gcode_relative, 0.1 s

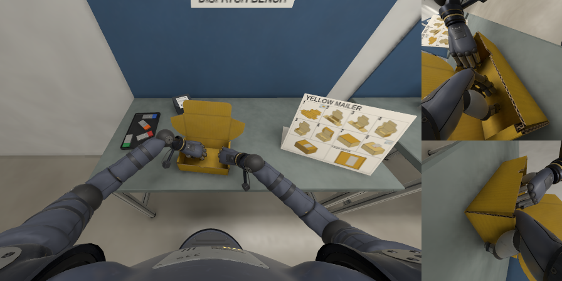R 511 -87 19, 64 -15 -75, 16 99 -6, 10, tips 14 33 124, 20 57 123, 4 59 125, -13 58 121, -28 59 109. L 507 72 19, 27 -5 -96, 12 99 -2, 23, tips 15 -28 124, 21 -66 126, 4 -65 125, -13 -66 122, -27 -68 109. Base. Head 0 52. Camera 119 1 646, 63 0 -78, 0 -100 0

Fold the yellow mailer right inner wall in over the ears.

T1 G91 G1 X0.0 Y0.0 Z0.0 A-0.3 B0.0 C-0.1 S0.0
T1 M100 (thumb) 0.6 1.8 -0.7
T2 G91 G1 X0.0 Y0.0 Z0.0 A0.0 B0.0 C0.0 S24.6
T2 M100 (index) 0.1 1.1 -0.1
